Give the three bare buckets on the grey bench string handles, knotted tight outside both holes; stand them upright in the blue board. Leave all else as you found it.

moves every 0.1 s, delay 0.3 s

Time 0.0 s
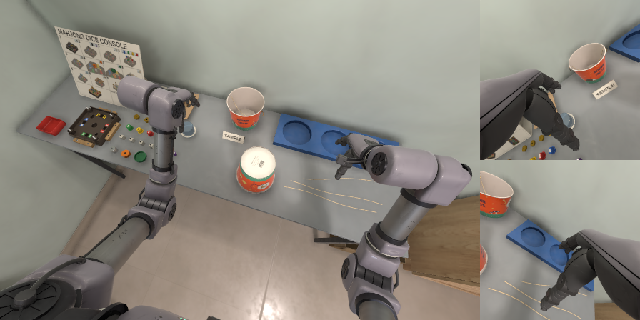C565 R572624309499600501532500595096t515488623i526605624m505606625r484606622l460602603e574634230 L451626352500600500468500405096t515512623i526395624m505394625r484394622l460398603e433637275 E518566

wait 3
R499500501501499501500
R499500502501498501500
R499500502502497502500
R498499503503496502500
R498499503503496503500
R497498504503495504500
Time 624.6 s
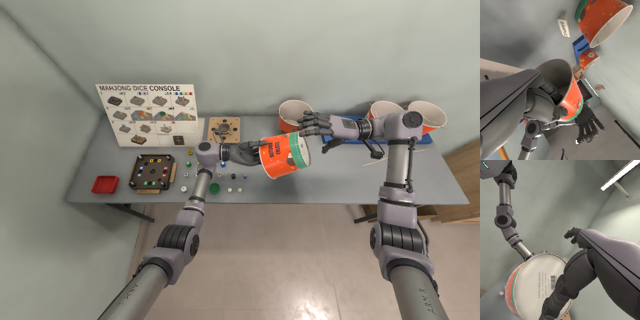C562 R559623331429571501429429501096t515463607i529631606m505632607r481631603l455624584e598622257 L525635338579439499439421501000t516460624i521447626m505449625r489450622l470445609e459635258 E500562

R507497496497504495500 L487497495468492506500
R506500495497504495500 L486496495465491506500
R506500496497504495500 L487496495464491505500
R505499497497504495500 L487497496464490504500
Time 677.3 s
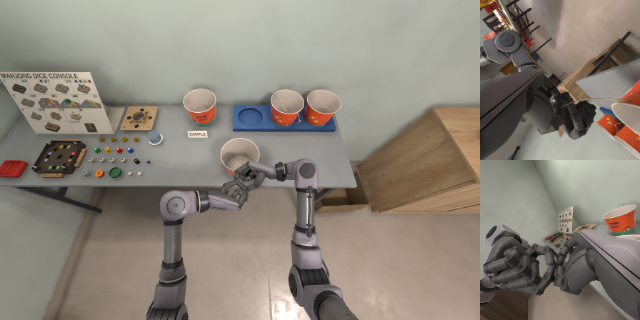C562 R499644304428540443434486574000t516540609i521551610m505544574r489540566l473538559e548646234 L504638303562515577431463562000t514459608i521452609m505455563r488457556l472460551e453651211 E500562

Rt501504497i500496497m500500499r500500499l500500499
Rt501505497i500494496m500500497r500500497l500500497
hold
Rm500500497r500500497
Rm500500497r500500497l500500498 Lt502494497i499506496
Rm500500497l500500498 Lt502498498i500501498m500501503r500502503l500501502
Rm500500497r500500497l500500498 Lt502505500i501493500m500502507r500503506l501502505
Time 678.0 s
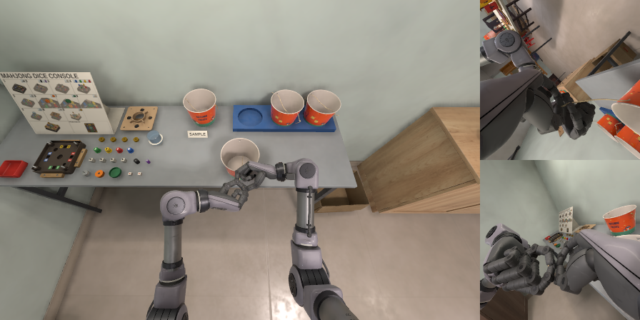C562 R499644304428540443434486574000t516541609i521550610m505544571r489540564l473538557e548646234 L504638303562515577431463562000t514459608i521452609m505455563r488457556l472460551e453651211 E500562

Rm500500497r500500497l500500498 Lt501509501i501489501m500501507r500501506l501503506
Rm500500497l500501498 Lt501509501i501488501m500500506r500502507l500502506
Rr500501498 Li501493500m500499506r500501505l500500504
Rm500501498l500501499 Lt500502500i500498500
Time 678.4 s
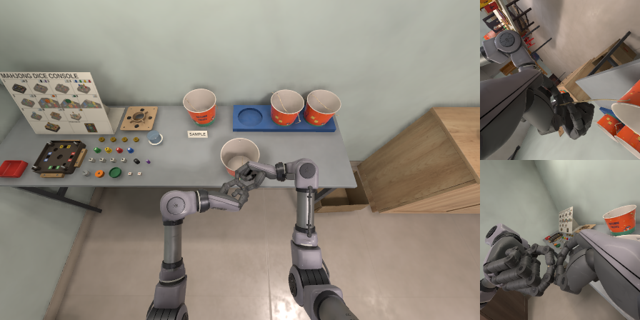C562 R499644304428540443434486574000t516541609i521550610m505544568r489540560l473538555e548646234 L504638303562515577431463562000t515461608i521448609m505457568r489459560l473462554e453651211 E500562

Rr500501499l500501499
Rr500501499
Lt500499500
hold
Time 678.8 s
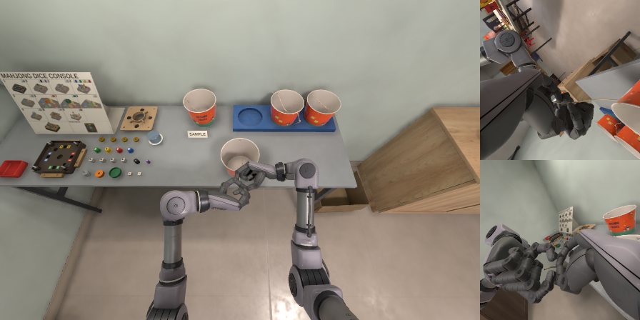C562 R499644304428540443434486574000t516541609i521550610m505545564r488542557l472540552e548646234 L504638303562515577431463562004t515468609i522440609m505456575r489460566l473462559e453651211 E500562

hold
L500500499
L498499497
L494499494502500501500
R501500500499502499500 L489500492506502502500
R502500500497504497500 L484503493513505504500
R504500500495507495500 L481507498524510508500
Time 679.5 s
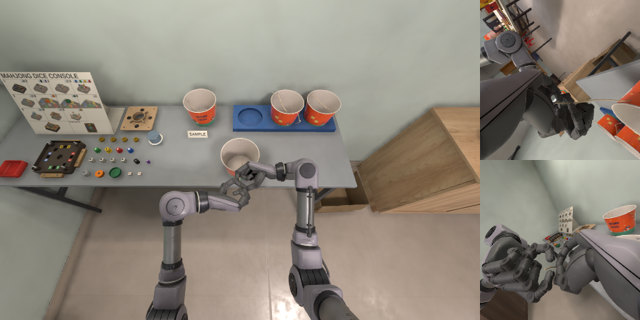C562 R499644304428540443434486574000t516541609i521550610m505545564r488542557l472540552e548646234 L503637302562514577431462562004t516467609i522440610m505456575r489460566l473462559e452651210 E500562

R505499501494509494500 L480510503532513511500
R506499501495509494500 L481512506537514513500
R506500501496507494500 L484512507539515515500
R505500501498503496500 L490511508539515518500
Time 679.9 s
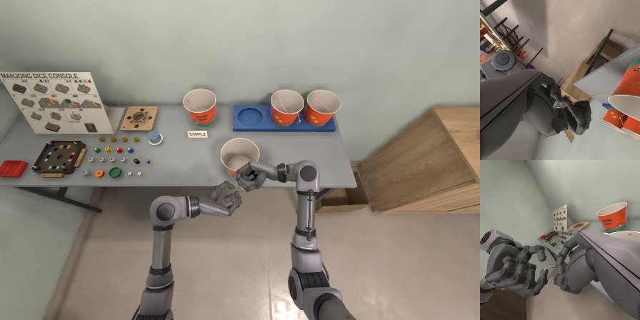C562 R500644304426541447440495580000t516541609i521550610m505545564r488542557l472540552e547647232 L496639300571498570444437554004t516467609i522440610m505456575r489460566l473462559e441652207 E500562

R504499502499499498500 L495510509538513519500
R504499502501496498500 L498510509539513520500
R504500501501495499500 L499511508537513520500
R503500501501495499500 L499510508537513520500
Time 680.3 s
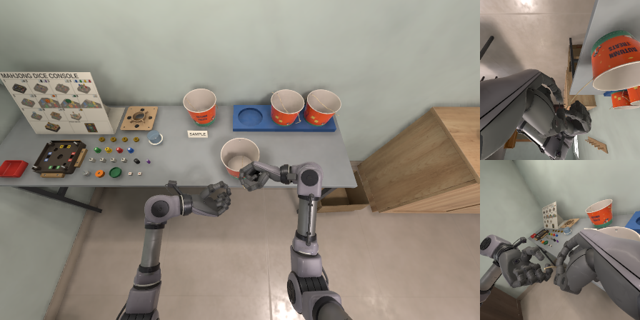C562 R502644305425544450445501584000t516541609i521550610m505545564r488542557l472540552e547647231 L492643302585484550469408523004t516467609i522440610m505456575r489460566l473462559e435651208 E500562

R504499502501496499500 L501509510537514520500
R503499501501496499500 L503507513535515521500
R503500501501496500500 L505505516533517523500
R503500501501496500500 L507504518531519526500
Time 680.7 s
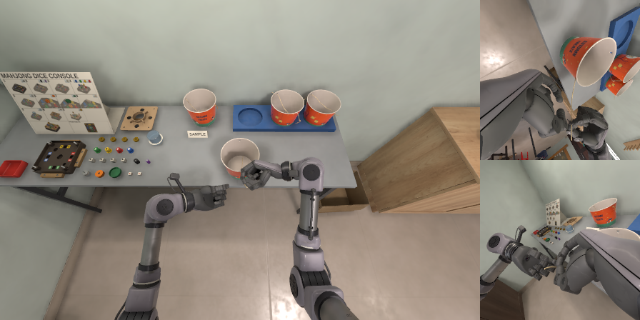C562 R504643305430546446439501579000t516541609i521550610m505545564r488542557l472540552e549646235 L492648305597492521500406467004t516467609i522440610m505456575r489460566l473462559e434651209 E500562

R503500501501496499500 L509503519529520526500
R503500501501496499500 L510503520529520526500
R503499501501497500500 L510503519529520526500
R503499501501497500500 L510503517528519525500
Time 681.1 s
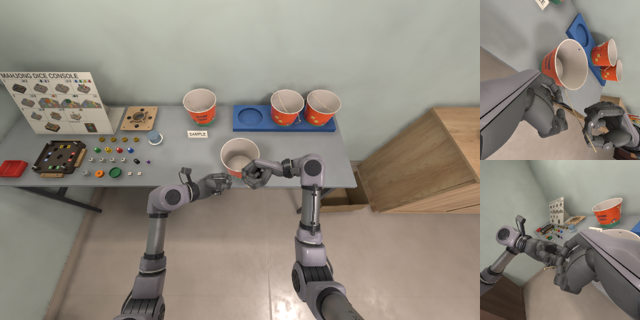C562 R506644305434547442435501576000t516541609i521550610m505545564r488542557l472540552e551645237 L495651312597524497514434426004t516467609i522440610m505456575r489460566l473462559e439651219 E500562

R502500500501497499500 L510503514524516522500
R501500500 L507502510518512517500
R500500500501499500500 L504501506511507510500
L501501502505503505500
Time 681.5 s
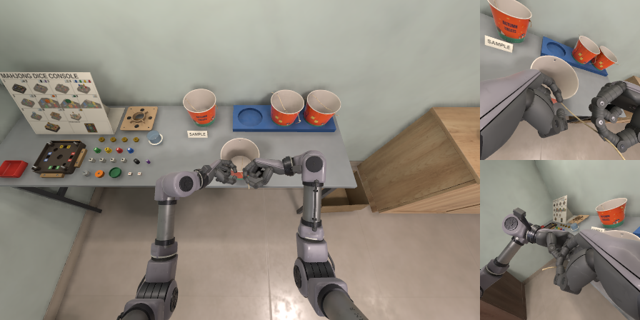C562 R507643305437549440431500573000t516541609i521550610m505545564r488542557l472540552e552645240 L498654319580560489507473404004t515467609i522440610m505456575r489460566l473462559e447649226 E500562

R500500500
L500500500
hold
hold
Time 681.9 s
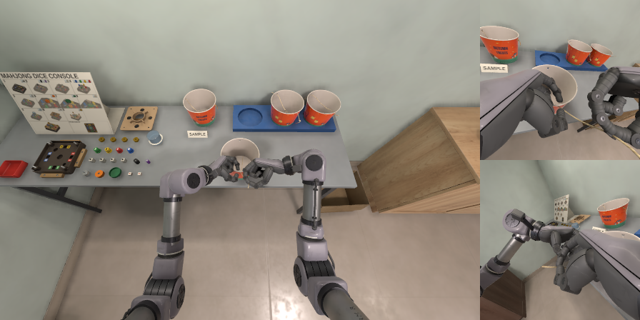C562 R507643306437549440430499572000t516541609i521550610m505545564r488542557l472540552e552644240 L499655321573568491503483401004t516467609i522440610m505456575r489460566l473462559e449649227 E500562

L504502496500498499500t500501500
L508505492500497499500
L511508491500497500500
L511509495500498500500
L509508498
L506506499
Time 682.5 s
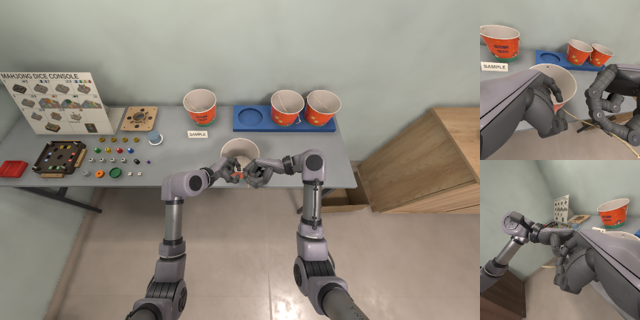C562 R507643306437549440430499572000t516541609i521550610m505545564r488542557l472540552e552644240 L500656319573568492505483402005t515468609i522440610m505456575r489460566l473462559e452649224 E500562

L503503499
hold
hold
L500500500
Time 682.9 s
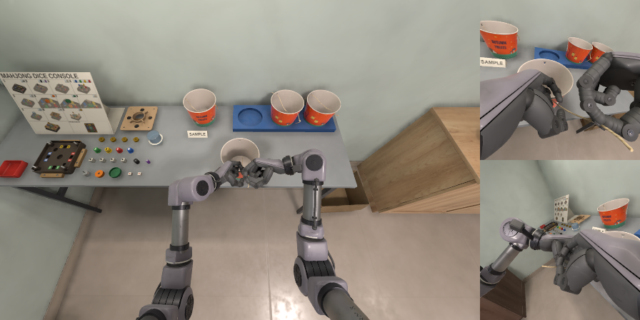C562 R507643306437549440430499572000t516541609i521550610m505545564r488542557l472540552e552644240 L504659318573568493506483402005t515468609i522440610m505456575r489460566l473462559e456650221 E500562

Lt500498500i500502500
Lt500494500i500505500
hold
Li500505500
Lt500497500i499505500
Lt500497500i500505500
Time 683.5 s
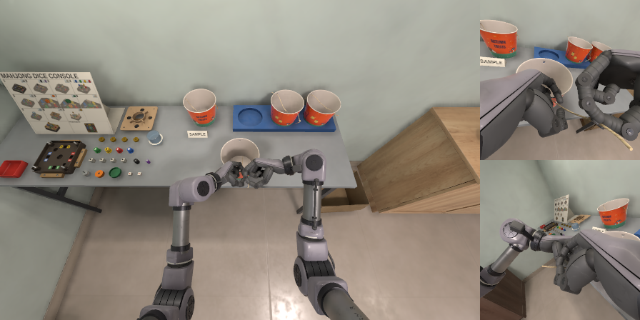C562 R507643306437549440431499572000t516541609i521550610m505545564r488542557l472540552e552644240 L505659318573568493506483402000t515464609i522444610m505456575r489460566l473462559e457650221 E500562

Lt500496499i500505499
Lt500495500i500505499
Lt500495499i500505498
Lt500495499
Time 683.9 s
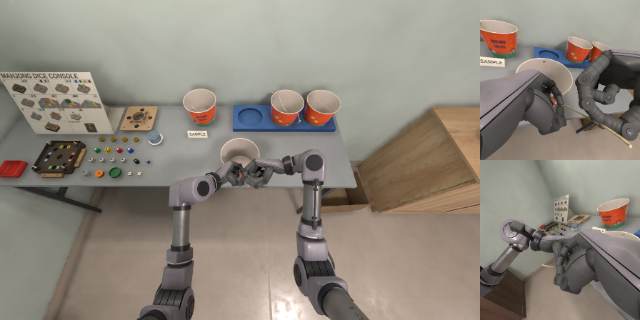C562 R507643306437549440431499572000t516541609i521550610m505545564r488542557l472540552e552644240 L505659318573568493506483402000t515461609i521449610m505456575r489460566l473462559e457650221 E500562

Lt500494499
Lt501497498i500503498m500500499
Lt501495497i500504497m500500497r500500498l500500498
Li500505497r500500497
Lm500500497l500500497
